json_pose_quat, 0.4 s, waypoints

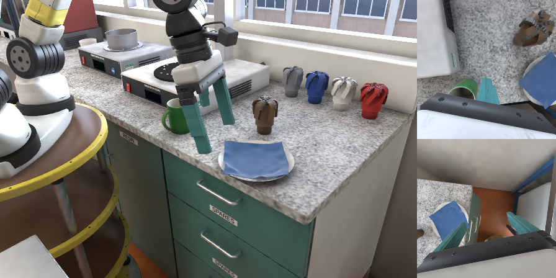R 622 -294 198, 22 -10 -97, -41 -91 0, 110. L 592 80 105, 10 4 -99, 43 -90 0, 0. Camera 617 -862 499, -2 87 -49, 100 0 -4
{"right": {"position": [0.622, -0.294, 0.198], "rotation": [0.024, 0.971, -0.207, 0.119], "gripper": 0.110}, "left": {"position": [0.592, 0.080, 0.105], "rotation": [0.011, -0.974, -0.218, -0.052], "gripper": 0.000}}

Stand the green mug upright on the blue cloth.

{"right": {"position": [0.623, -0.294, 0.198]}, "left": {"position": [0.535, 0.096, 0.137], "rotation": [0.016, -0.943, -0.327, -0.051], "gripper": 0.080}}
